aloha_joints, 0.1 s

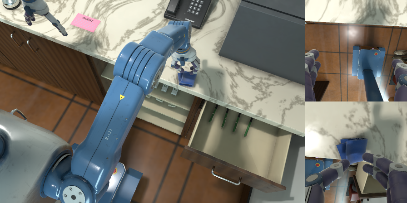R joints 127 6 74 -21 -49 84, 651 -322 301, 5 -22 -97, 25 -94 23, 22, tips 0 -20 145, 12 19 147, -12 19 146. L joints 154 0 97 0 -55 90, 546 225 421, 0 0 -100, 0 -100 0, 126, tips 0 75 145, 12 -74 147, -12 -74 147. Torso joints 767. Camera 108 -401 1208, 36 15 -92, 40 -92 0
[2.681, 0.000, 1.698, 0.000, -0.967, 1.571, 1.00, 0.000, 0.075, 0.145, 0.012, -0.074, 0.147, -0.012, -0.074, 0.147, 2.214, 0.101, 1.293, -0.374, -0.862, 1.462, 0.18, 0.000, -0.020, 0.145, 0.012, 0.019, 0.147, -0.012, 0.019, 0.146, 0.767]

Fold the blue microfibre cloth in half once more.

[2.679, -0.002, 1.695, 0.002, -0.968, 1.571, 1.00, 0.000, 0.075, 0.145, 0.012, -0.074, 0.147, -0.012, -0.074, 0.147, 2.195, 0.111, 1.260, -0.349, -0.879, 1.431, 0.24, 0.000, -0.026, 0.145, 0.012, 0.025, 0.147, -0.012, 0.025, 0.146, 0.767]
